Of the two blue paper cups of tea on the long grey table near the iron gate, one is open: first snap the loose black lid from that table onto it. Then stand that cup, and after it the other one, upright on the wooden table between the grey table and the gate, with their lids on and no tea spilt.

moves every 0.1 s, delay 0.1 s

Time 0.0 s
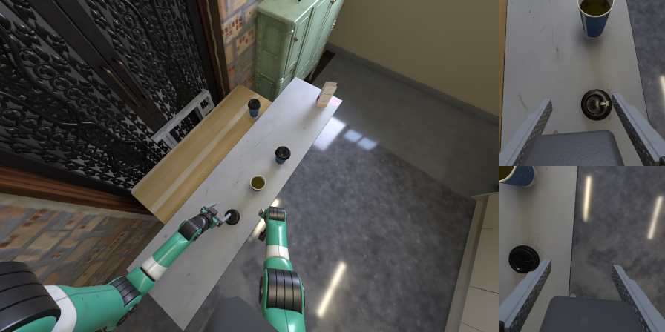C569 R526712266500600500580500440080e521608223 L470711279529588538580500440080e421626213

hold
R504500503502500500500 L502499498500501500500
R511500507505500499500 L506499495501503499500
R523499514509501498500 L513497489502508498500
R536496519514502497500 L521496483503512497500
R547491521519503495500 L528494477504516496500
R554485518521503493500 L533492474505518495500
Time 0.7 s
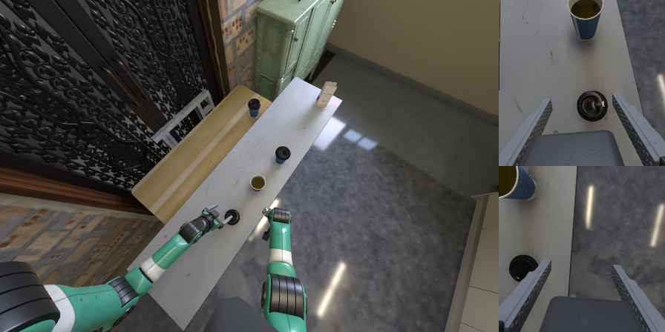C569 R532712269502600508580504440080e523611218 L474710276533587538576500435080e419626213

R556478513522503491500 L535492471505520494500
R558471508521504489500 L537491470505520494500
R557465501520504487500 L536492469504520494500
R555460494519504486500 L535492469503520494500
R552455488518504485500 L532493472503518494500
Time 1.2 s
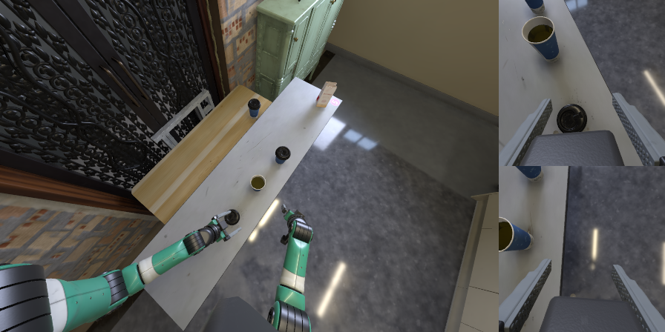C569 R556702275514592537578513438080e526622200 L488707264549581533555501417080e413625218

R548452483517504485500 L528493476502516494500
R544449478515505485500 L521495481501512495500
R539447475514505485500 L515496486501509496500
R535445471513505484500 L510498491
R530444469512505484500 L505499495501503499500
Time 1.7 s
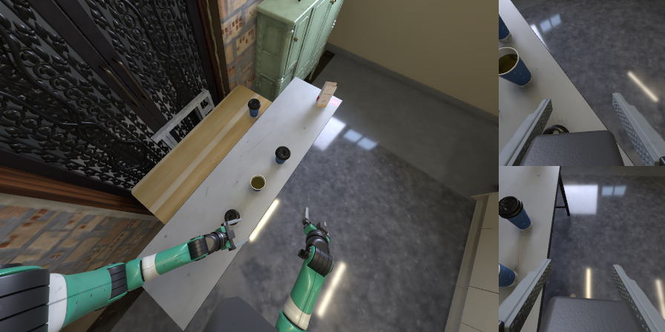C569 R575682267534576555577512437080e522628182 L499705255561576523536500407080e413626222

R526444467510506484500 L502499498500501500500
R523443466509506484500 L500500500
R519446467508506485500
R515450469507505486500
R510460474506504489500
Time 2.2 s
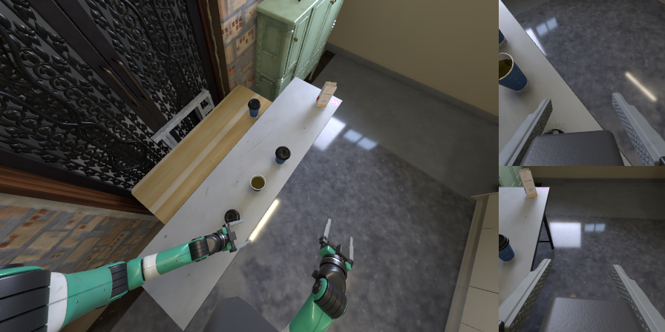C569 R586659254554557562574504432080e513629170 L500704254562575522534500406080e413626222

R506470481504503492500
R504482488502502495500
hold
R501497498
hold
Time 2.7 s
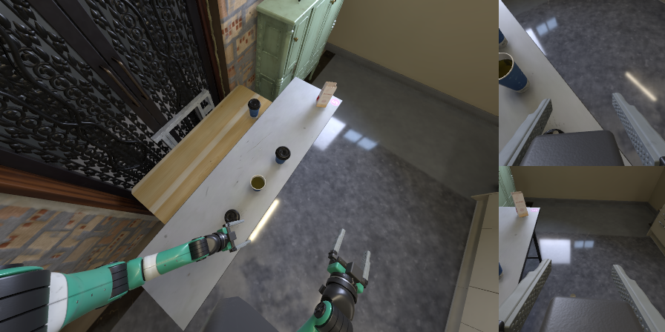C569 R589646246562547562571500430080e509629165 L500704254562575522534500406080e413626222

hold
hold
B499505500
B497516500
B494532500
B491547500
